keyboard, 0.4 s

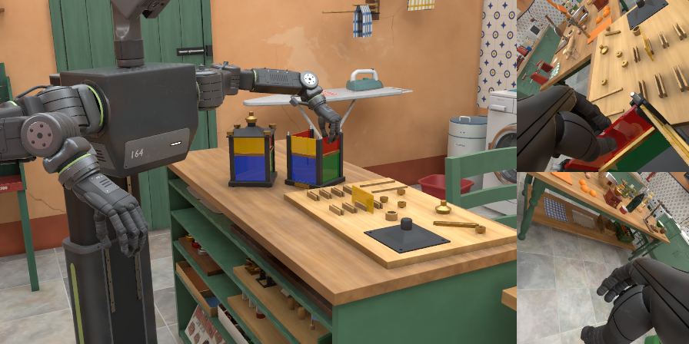R -227 346 860, 0 100 0, 95 0 -32, 40, tips 13 13 104, 18 66 105, 3 66 106, -10 66 102, -23 68 92. L 219 410 1875, 2 100 3, -76 0 65, 0, tips 12 -32 104, 20 -44 106, 5 -45 105, -9 -36 47, -18 -35 43. Base. Camera 572, -1 26 96, 100 3 0

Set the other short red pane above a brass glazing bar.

L> r12 w1 z4 thumb -2 13 3 index 1 -7 1 middle 0 -7 2
